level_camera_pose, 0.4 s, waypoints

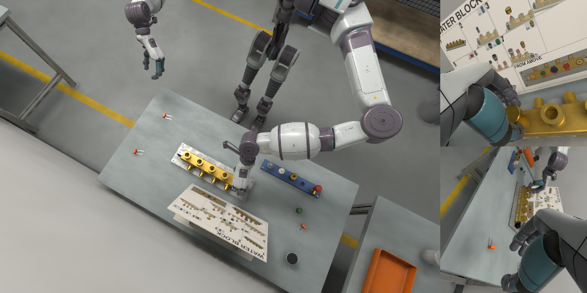R -318 1014 702, -35 86 -36, 72 0 -70, 48, tips 22 24 153, 30 92 155, 6 92 154. L 103 1123 178, 1 100 0, 12 0 99, 29, tips 22 -32 153, 33 -81 154, 9 -83 154. Camera 1219, 2 95 30, 100 -2 0
R421754426465586464572500430048t500500500i500500500m500500500 L526781294501600500512500599029t500500500i500500500m500500500

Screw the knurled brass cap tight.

R420754426465586464572500430048 L526780294500600500574500567014t502471491i499512496m500513495
